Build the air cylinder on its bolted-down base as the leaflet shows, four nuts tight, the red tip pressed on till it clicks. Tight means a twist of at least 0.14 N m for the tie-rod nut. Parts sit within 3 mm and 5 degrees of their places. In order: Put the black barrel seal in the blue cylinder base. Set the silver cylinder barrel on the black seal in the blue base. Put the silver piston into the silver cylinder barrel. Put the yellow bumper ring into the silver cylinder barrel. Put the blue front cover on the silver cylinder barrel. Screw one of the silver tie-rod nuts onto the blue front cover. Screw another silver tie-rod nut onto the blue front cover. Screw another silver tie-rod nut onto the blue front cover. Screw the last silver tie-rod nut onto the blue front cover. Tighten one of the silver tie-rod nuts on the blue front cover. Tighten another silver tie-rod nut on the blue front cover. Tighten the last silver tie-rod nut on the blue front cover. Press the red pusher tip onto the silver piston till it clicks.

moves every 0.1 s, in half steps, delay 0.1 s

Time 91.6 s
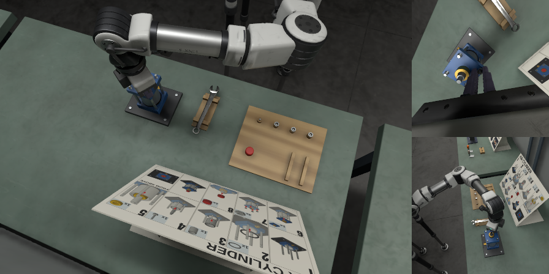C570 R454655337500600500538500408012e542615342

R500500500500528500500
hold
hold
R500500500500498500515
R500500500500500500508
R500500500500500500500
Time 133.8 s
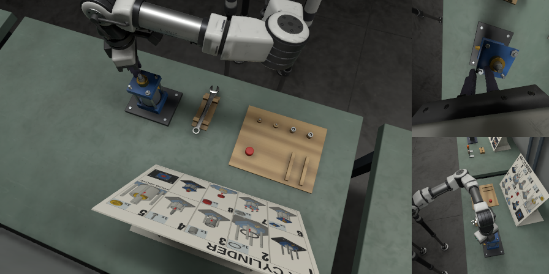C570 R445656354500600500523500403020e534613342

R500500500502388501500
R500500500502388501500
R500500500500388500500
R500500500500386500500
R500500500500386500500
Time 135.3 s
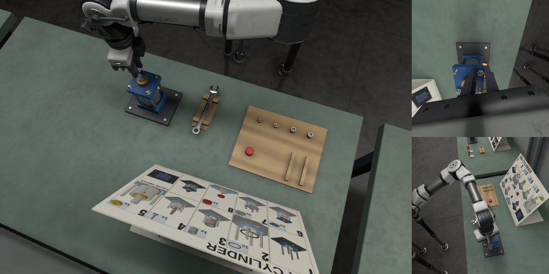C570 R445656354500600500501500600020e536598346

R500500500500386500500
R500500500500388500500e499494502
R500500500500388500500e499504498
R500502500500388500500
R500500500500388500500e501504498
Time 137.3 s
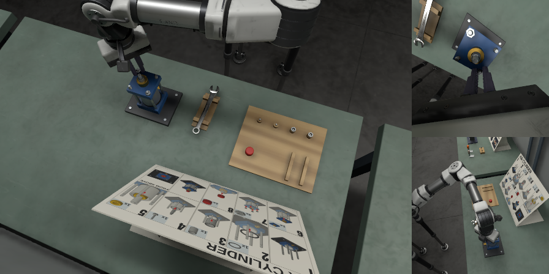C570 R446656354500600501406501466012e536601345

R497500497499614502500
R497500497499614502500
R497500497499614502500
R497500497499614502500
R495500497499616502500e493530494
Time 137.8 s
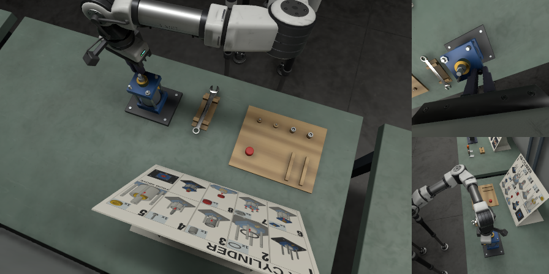C570 R446656354501600500421500561012e535607343

R495500497499616502500
R495500497501614502500
R494500498501614502500
R494500498499614502500e504492501
R494500498499614502500
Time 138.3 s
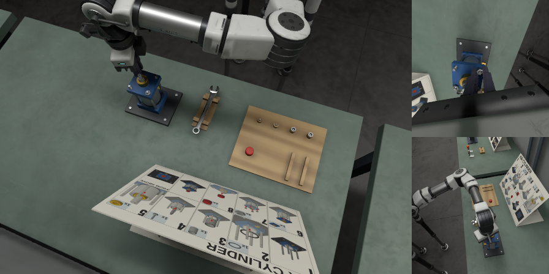C570 R446656354501600500509500600012e534613342

R494500498501614502500
R494500498501614502500
R494500500501614502500e504492501
R496500501499616502500e503484503
R496500501499616502500
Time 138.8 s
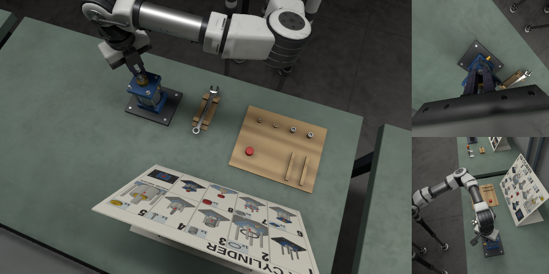C570 R446656354500600500589500546012e534612342

R496500501501614502500
R496500501502614501500e498502499
R496500501500614500500e501486502
R498500501499616502500
R498500501500616500500
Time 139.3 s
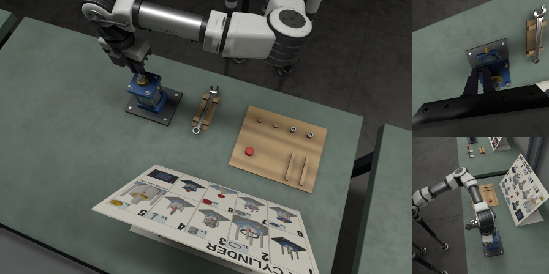C570 R446656354500600500580500441012e534612342

R498500501500614500500
R498500501500614500500
R498500499502590501500
R498500499502548501500
hold
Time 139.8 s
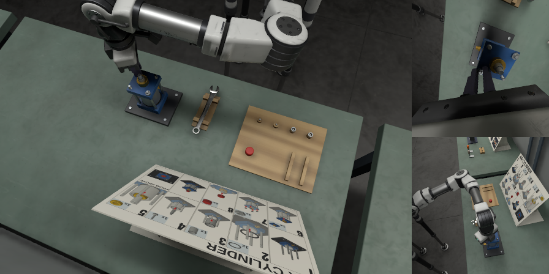C570 R446656354500600501513501401012e533615342

R498500499499502502500
hold
hold
R498500499500500500514
R498500499500500500508
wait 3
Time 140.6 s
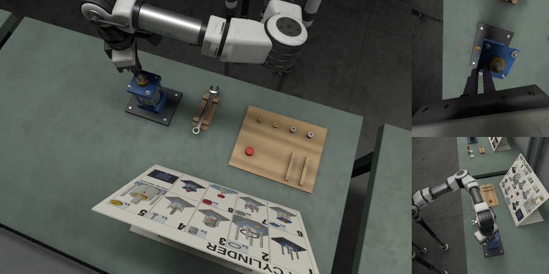C570 R446656354500600501512501401019e533616342

hold
R500500500500476500500
R500500500500434500500
R500500500500400500500
R502498501500388500500
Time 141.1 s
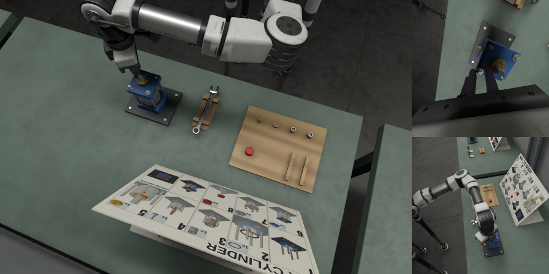C570 R445656354500600501541501409020e534614342

R500498500500388500500
R500500500500388500500
R501500498500386500500
R500500500500386500500
R500500500500388500500
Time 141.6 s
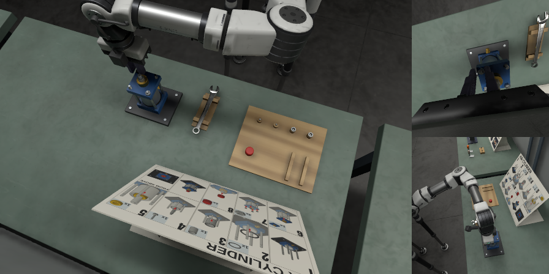C570 R445656354500600500597500476020e535609343

R500500500500388500500
R500500500500388500500
R500500500500388500500
R500500500500386500500
R500498500500386500500
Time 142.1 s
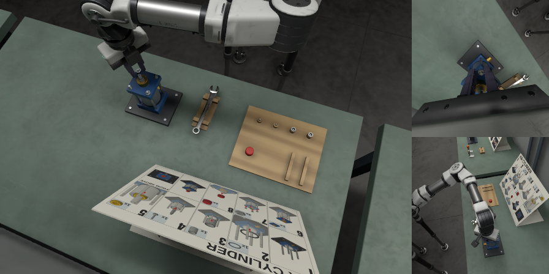C570 R445656354500600500565500576020e535601345

R500500500500388500500
R500500500500388500500e502502499
R500500500500388500500
R500500500500386500500e501492502
R500498500498386499500e500500500
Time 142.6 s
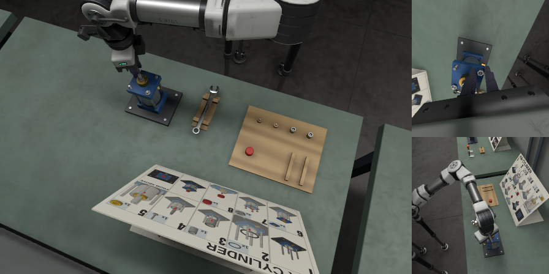C570 R445656354500600501471500596020e536598346

R500500500500388500500e501506498
R500502500500388500500e501504498
R500500500500388500500e501504498
R499498502500388500500
R500500500500386500500e501506498
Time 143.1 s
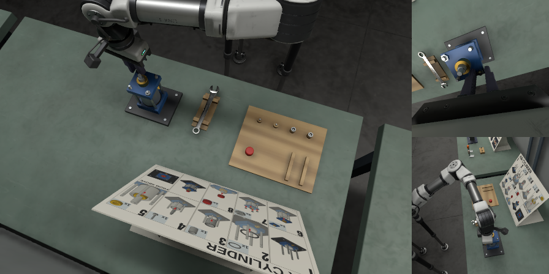C570 R445656354500600501404500527020e536598346

R501500498498386499500e501506498
R500502500500388500500
R500498500500412500500
R500498500500454500500
R500500500500486500480
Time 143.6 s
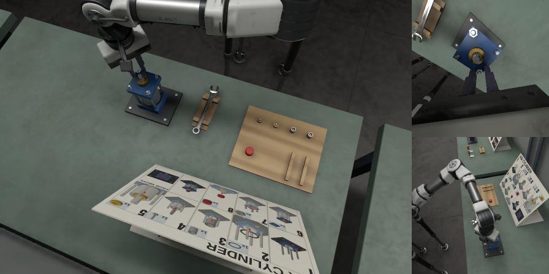C570 R445656354500600500416500445020e536597346

hold
hold
hold
hold
hold
R499500498500526500500
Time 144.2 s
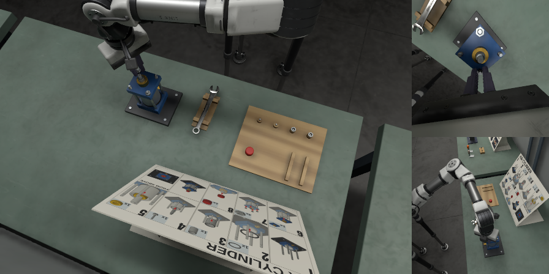C570 R446656354500600500420500440012e536596347

R499500498500570500500
R499500498500604500500
R497500497500616500500
R497500497499618502500
R497500497499620502500e499536489
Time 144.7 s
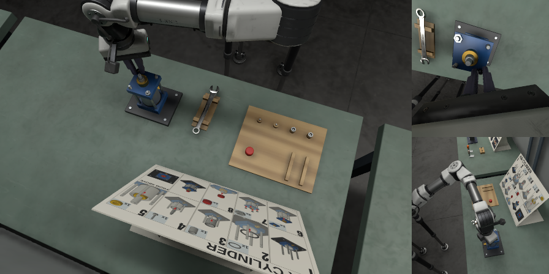C570 R446656354501600501400501508012e535602345

R497500497499620502500
R497498497499618502500
R497498497499618502500
R496498499499618502500
R494498498499618502500
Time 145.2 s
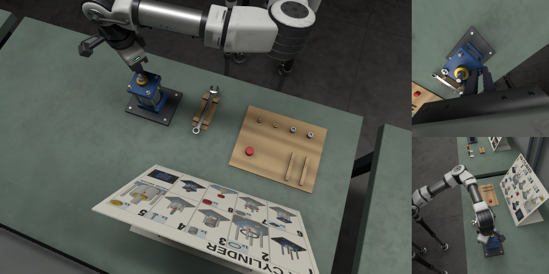C570 R446656354500600500447500585012e535608343

R494498498499620502500
R494498498501620502500
R496498499501618502500e498504499
R496498499499618502500e504494501
R496498499499620502500
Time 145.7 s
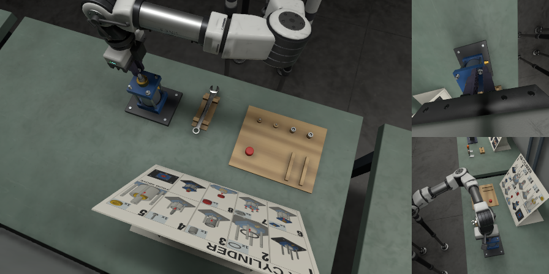C570 R446656354500600500556500583012e535612342

R496498499499620502500
R496500501499618502500e498494501
R496500501500606500500e501484502
R496498501500584500500
R496498501502566501500
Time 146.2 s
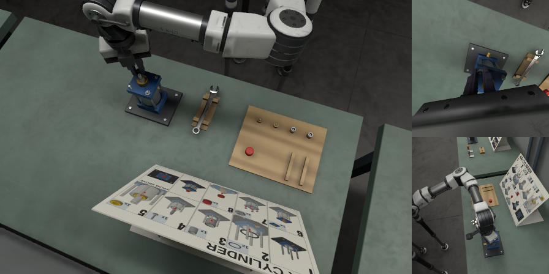C570 R446656354500600500600500507012e534611343

R496498501501558502500
R496498501499558502500
R496498501499558502500
R498498501499548502500
hold
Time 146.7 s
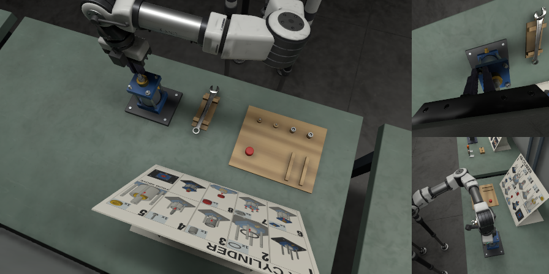C570 R446656354501600500590500456012e534613342

hold
hold
R498498501502504501515
R498498501502504501508
hold
hold
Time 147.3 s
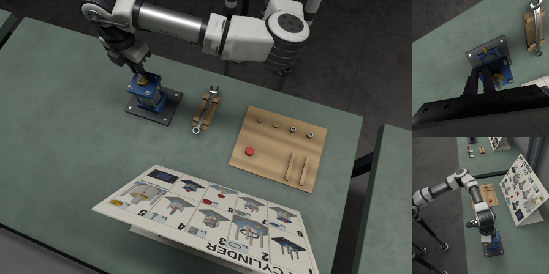C570 R446656354500600501585500447012e534614342

R498500499
hold
hold
hold
R500490500e501486502
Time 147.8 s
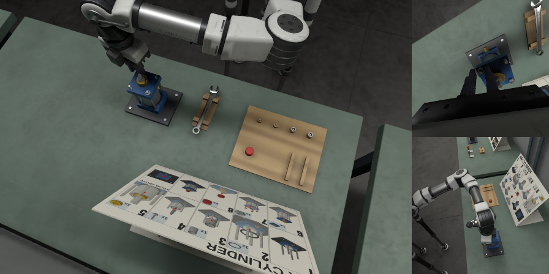C570 R445656354500600501584501446020e534614342

R502478501500498500500e505472505
R504460499500488500500e504464507
R509448498500476500504
R522450494500458500500
R539464486500444500503
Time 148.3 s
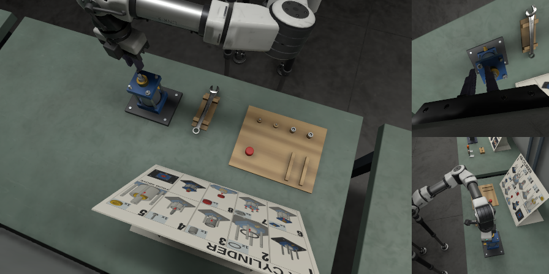C570 R448646354500600501592501460020e536606344

R562486477498432499500
R580508474500426500504
R588522472500424500500
R593528471500424500503
R593530471500424500500
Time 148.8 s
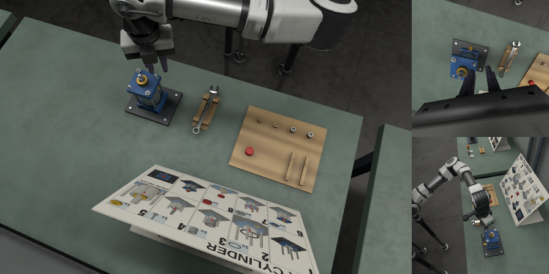C570 R465647348499600500599501517026e552603345

R593530469500422500500
R593530469501422498500
R593528469501424498500
R593528471500424500500
R595530470500424500505
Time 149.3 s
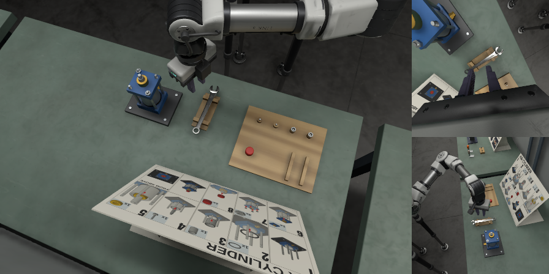C570 R489655340500600500565500576026e576603351

R593530469500424500500
R593528469500424500500
R593528471500424500497
R593528471500424500500
R593530469500424500500
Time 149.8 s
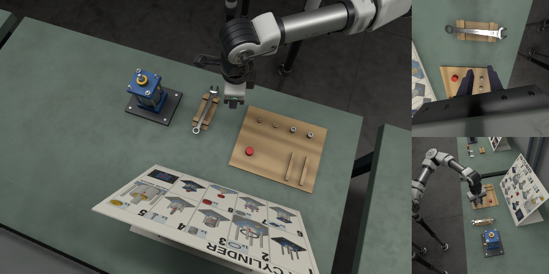C570 R516663331500600500495500600031e600604366

R593528469500424500507
R593528469500424500500
R593528469501424498500
R591532470501424498500
R588534472500424500500
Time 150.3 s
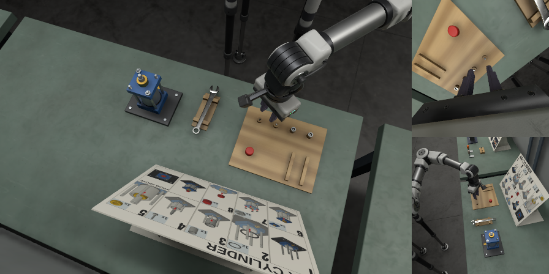C570 R540671323500600500432500574028e611604378

R579534476500432500500
R564532478500442500500
R543528485500458500500
R527520491498474499500
R512510495498488499500
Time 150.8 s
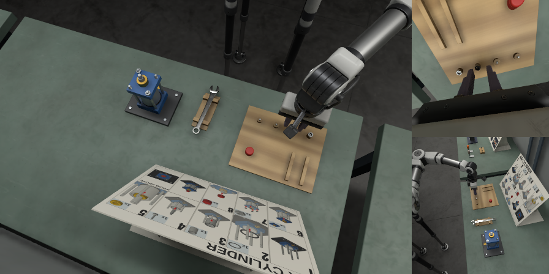C570 R555678319499600500407499536028e616606384

hold
hold
hold
R499506502
R501512502
R501516502
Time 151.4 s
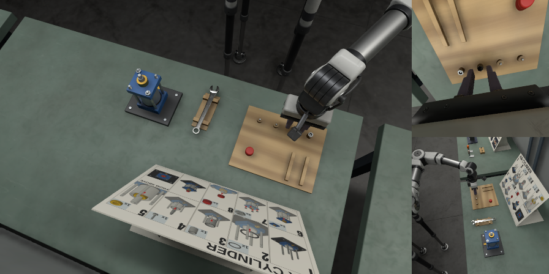C570 R555680319500600500406500534028e616607384

R500518500501502498500
R500516500
R500512500
hold
R500502500
